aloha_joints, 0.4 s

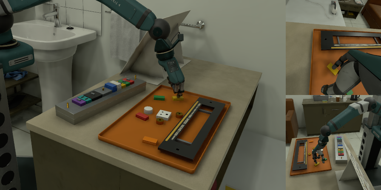R joints 74 55 63 42 58, 283 -666 43, 48 17 -86, -50 -75 -43, 35, tips 15 13 124, 15 81 126, 7 43 74. Torso joints 559. Base. Camera -664 -1007 475, 81 40 -43, 47 -88 6
[1.300, 0.967, 1.106, 0.732, 1.018, 0.36, 0.015, 0.013, 0.124, 0.015, 0.081, 0.126, 0.007, 0.043, 0.074, 0.559, 0.000, 0.000, 0.000]

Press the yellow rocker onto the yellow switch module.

[1.305, 0.928, 1.203, 0.616, 1.126, 0.37, 0.015, 0.012, 0.124, 0.015, 0.083, 0.126, 0.007, 0.043, 0.074, 0.559, 0.000, 0.000, 0.000]
